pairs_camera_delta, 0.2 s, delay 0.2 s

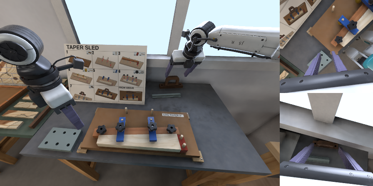R 207 -106 600, -2 37 93, 100 -4 4, 100. L -229 99 378, 0 74 68, 74 45 -49, 44. Base. Camera 440, 0 -74 -67

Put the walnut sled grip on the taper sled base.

R: position x=-3 y=+9 z=+24 rotation rx=+0.0 ry=+0.1 rz=+0.1 | L: position x=+0 y=+0 z=+0 | base forward=+0 left=+0 turn_left=+0.0
